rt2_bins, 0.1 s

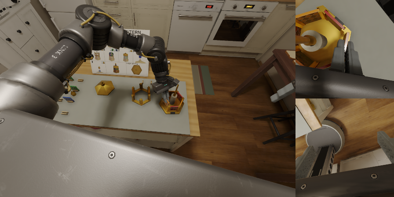R 403 -377 368, 0 0 -100, 0 -100 0, 110. L 467 4 108, -33 -33 -89, -71 71 0, 4. Base. Head 15 59. Camera 115 17 686, 50 13 -86, 26 -97 0

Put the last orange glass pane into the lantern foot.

0 128 128 128 128 128 128 0 128 128 120 128 128 128 255 128 128 128 128 128
